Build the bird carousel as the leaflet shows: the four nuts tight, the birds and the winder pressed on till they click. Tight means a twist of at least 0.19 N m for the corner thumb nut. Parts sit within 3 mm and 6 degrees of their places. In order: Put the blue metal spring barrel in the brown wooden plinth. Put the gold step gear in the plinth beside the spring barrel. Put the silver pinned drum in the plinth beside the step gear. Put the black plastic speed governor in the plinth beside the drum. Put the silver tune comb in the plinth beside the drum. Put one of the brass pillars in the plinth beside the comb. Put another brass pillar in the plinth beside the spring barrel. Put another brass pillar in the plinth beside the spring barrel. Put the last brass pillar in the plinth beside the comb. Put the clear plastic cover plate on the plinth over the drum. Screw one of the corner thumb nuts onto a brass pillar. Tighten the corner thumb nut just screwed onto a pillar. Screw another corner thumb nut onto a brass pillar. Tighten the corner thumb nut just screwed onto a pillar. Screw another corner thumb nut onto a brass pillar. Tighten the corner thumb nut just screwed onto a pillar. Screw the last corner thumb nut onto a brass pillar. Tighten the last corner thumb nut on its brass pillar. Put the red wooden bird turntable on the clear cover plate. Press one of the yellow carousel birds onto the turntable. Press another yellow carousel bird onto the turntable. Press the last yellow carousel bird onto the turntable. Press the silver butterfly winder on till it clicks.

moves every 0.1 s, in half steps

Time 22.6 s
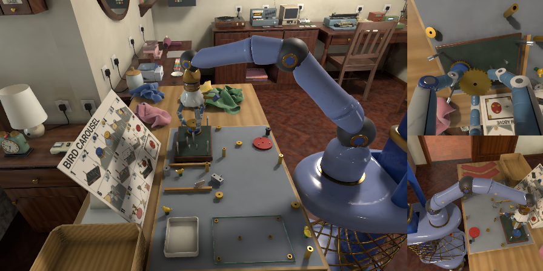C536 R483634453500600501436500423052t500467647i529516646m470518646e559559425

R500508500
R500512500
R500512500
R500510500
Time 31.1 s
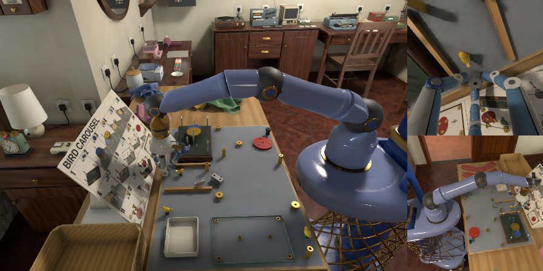C536 R458651407500600500414500449027t500478646i519511647m483510647e538572404

Rt500504501i496498500m505497500
Rt500505500i496498500m505497499
Rt500506500i495498500m506497500
Rt500502499i498499499m503499499
Rt500505498i494497497m507496497
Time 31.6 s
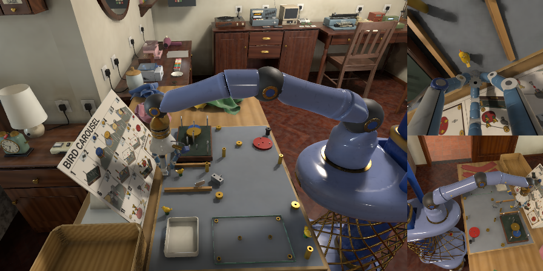C536 R458651407500600500414500449020t500481648i517510647m486508648e538572404

Rt500508496i490494494m511494493
Rt500509496i488493494m512493493
Rt500509496
R500496500t500506497i492496496m508496496
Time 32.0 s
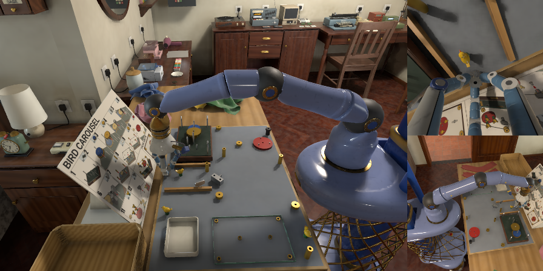C536 R458651407500600500414500449018t500482647i516509646m487507647e538572404

R500486500
R500474500m508497496
R500466500
R498466500
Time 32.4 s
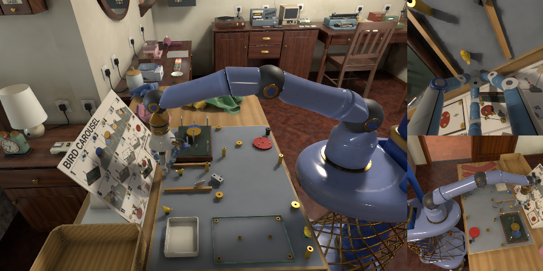C536 R458647407500600500414500449019t500482646i517509646m486508647e539571404

R498476502
hold
R500498500t500507497i490494495m510495495
Ri488494494m511494494
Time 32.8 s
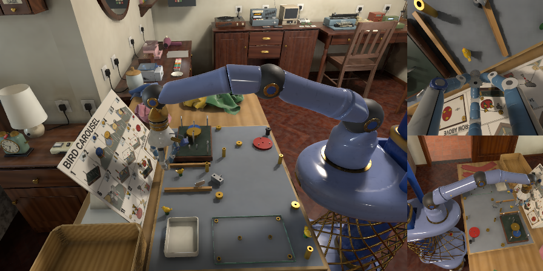C536 R458644407500600500414500449019t500482646i517509646m487508647e539571405

R500496500t500508497m512494494
R502482502
R505466507m512495494
R518446523500502500500
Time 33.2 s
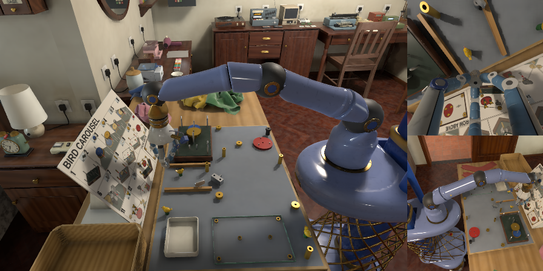C536 R458640407500600500414500449018t500482646i516509646m487507647e539569405

R532434546
R546436570500502500500
R554450585500502500500
R559466592
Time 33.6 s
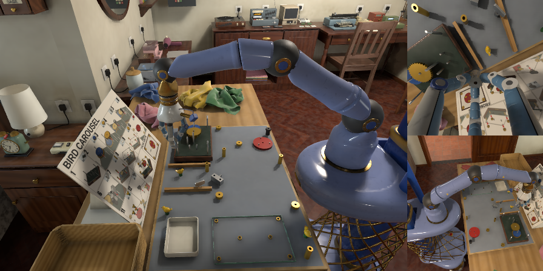C536 R467627421499600500413499451018t500482646i516509646m487508647e548554411

R561482591500502498500
R559496588500504498500
R553506577
R534518549500502500500
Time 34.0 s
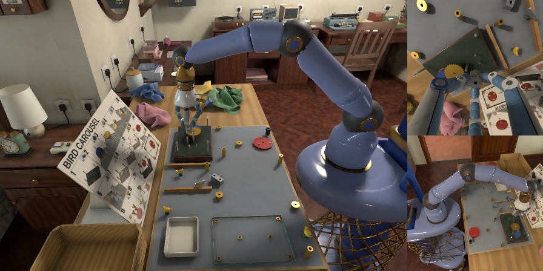C536 R480626440499600500412499452018t500482646i516509646m487508647e556545418

R516524524
R505516505
Rt500506497i490494495m510496495
R500498500t500505498i492495497m509497496
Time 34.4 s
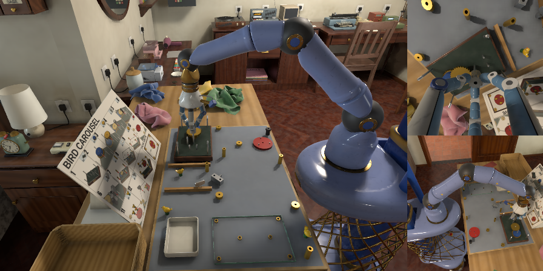C536 R482629443499600500412499453018t500482646i516509646m487508647e557544419

Ri492495496
hold
Ri491496496
hold
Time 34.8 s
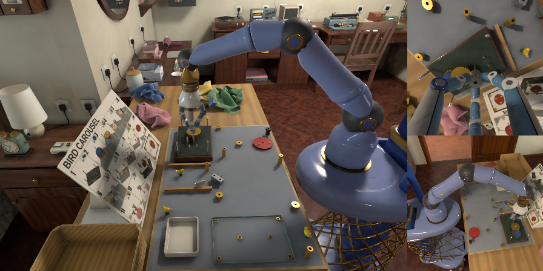C536 R482629443499600500412499453019t500482647i517509646m487508647e557545419

hold
R500498502500500498500
hold
R500504502
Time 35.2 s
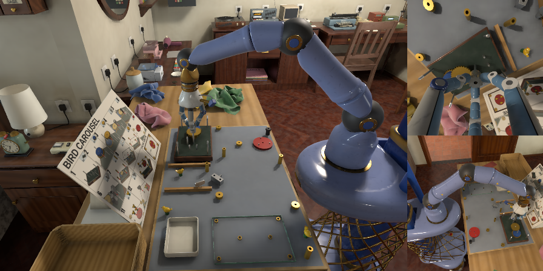C536 R482629443500600500412500453019t500482647i517509646m487508647e557545419

R500510502
R500512500
R500512500
hold
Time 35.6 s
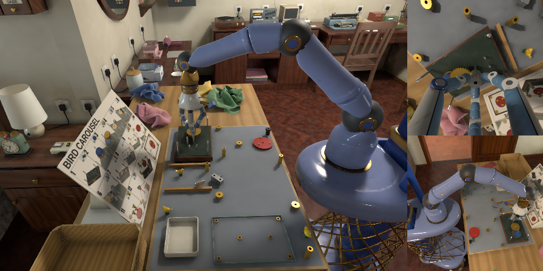C536 R482632443500600500412500453019t500482647i517509646m487508647e556546420

hold
hold
Ri490496496m508497497
R500502500
